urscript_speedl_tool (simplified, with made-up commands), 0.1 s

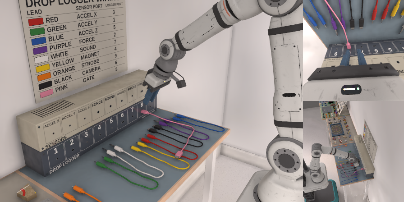R -9 414 993, -35 90 25, -58 0 -81, 23. Camera 1340, 0 39 92, 100 0 0

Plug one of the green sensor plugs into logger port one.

speedl(in_tool([0.047, 0.269, 0.015, 0.00, 0.00, 0.00]), a=5)
rq_move(202)
